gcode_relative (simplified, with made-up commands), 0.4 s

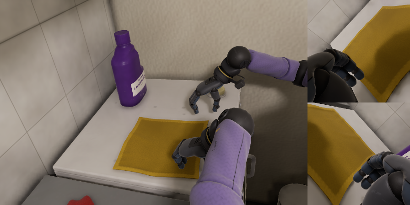R 533 -344 56, 5 2 -100, 97 23 5, 47, tips 17 9 106, 26 71 107, 7 71 107. L 525 -78 58, 4 0 -100, -99 15 -4, 47, tips 17 -9 106, 26 -72 107, 7 -72 107. Camera 413 397 580, 32 -78 -54, -94 -30 -13

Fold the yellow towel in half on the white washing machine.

T1 G91 G1 X11.8 Y12.3 Z-7.3 A-0.6 B0.4 C0.0 S47.4
T2 G91 G1 X11.6 Y-11.2 Z-6.7 A0.0 B0.0 C0.0 S47.4
